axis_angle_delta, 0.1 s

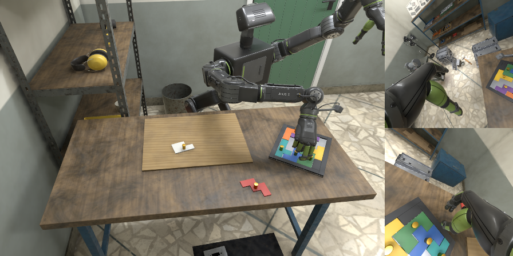R 604 -193 939, -4 -5 -100, 72 -69 1, 30, tips 15 24 125, 23 69 125, 7 69 125, -10 40 66, -21 39 60. L 533 150 1264, 0 -1 -100, -100 0 0, 96, tips 15 12 123, 21 -106 124, 4 -106 125, -13 -107 122, -28 -104 102. Base. Camera 989 -946 1687, -64 41 -64, 54 84 -1

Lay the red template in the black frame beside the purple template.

right position: -0.4 -3.8 0.1; rotation: 0.06 0.03 1.00 17.7; gripper: 2.9; thumb: 0.0 0.0 0.0; index: 0.0 0.1 0.0; middle: 0.0 0.0 0.0; ring: 0.0 0.0 0.0; little: 0.0 0.0 0.0
left position: 0.0 0.0 0.0; rotation: -0.92 -0.12 0.38 0.1
base: 0.0 0.0 0.0
